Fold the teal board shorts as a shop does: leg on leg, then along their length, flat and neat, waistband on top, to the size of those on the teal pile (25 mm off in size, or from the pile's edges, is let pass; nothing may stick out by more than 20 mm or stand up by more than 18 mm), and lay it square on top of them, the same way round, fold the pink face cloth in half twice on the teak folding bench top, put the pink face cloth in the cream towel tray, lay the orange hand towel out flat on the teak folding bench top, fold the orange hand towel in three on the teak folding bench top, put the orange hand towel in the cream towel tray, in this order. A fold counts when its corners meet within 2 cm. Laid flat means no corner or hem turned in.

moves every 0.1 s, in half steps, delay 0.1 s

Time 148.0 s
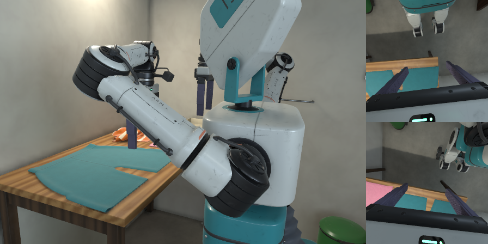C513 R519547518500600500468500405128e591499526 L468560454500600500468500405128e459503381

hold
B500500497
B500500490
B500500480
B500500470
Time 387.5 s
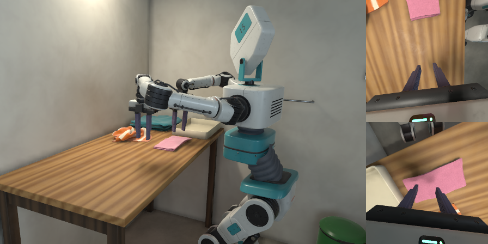C513 R493600637495600502423497436058e560527674 L453589560500600501593500463041e476529488

R488514483498470496500
R487516486499470498500
R489520485499470498500e482508484
R489522485501472497500
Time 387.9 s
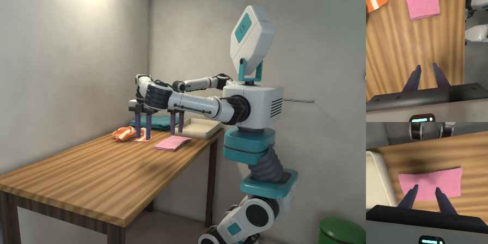C513 R490603633498600500441499419058e556530671 L453589560500600501593500463041e476529488

R491520489499476498500
R492518492499480498500
R495514493500486500500
R498508495500492500500
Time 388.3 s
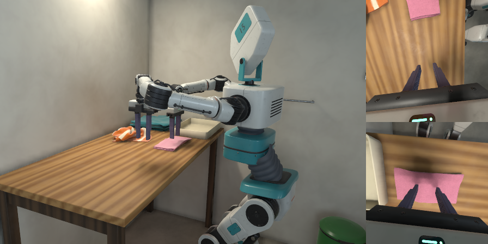C513 R488607630500600500458500409058e553532668 L453589560500600501593500463041e476529488

hold
hold
R498502501
R498506501
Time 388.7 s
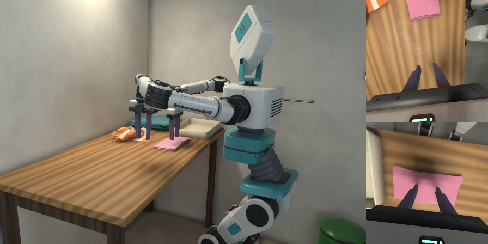C513 R488608630500600500461500408058e552533667 L453589560500600501593500463041e476529488

R500510500500498500500
R500514500
R500518500
R499520498
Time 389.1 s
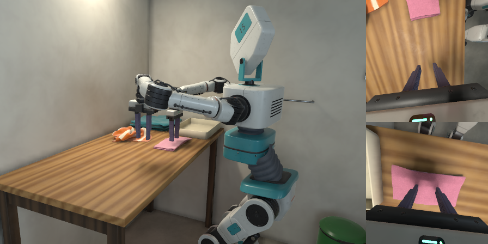C513 R488611630500600500462500408058e552534667 L453589560500600501593500463041e476529488

R499518498501498502500
R498514501
R498510501
R500506500
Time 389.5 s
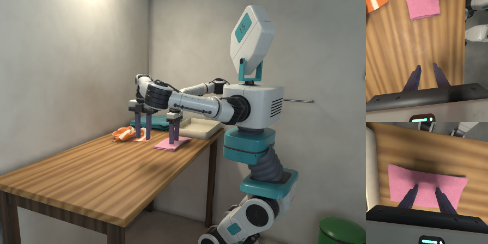C513 R487614630499600500462500407058e552536667 L453589560500600501593500463041e476529488

hold
R500502500
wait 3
R500504500
hold
R500506500
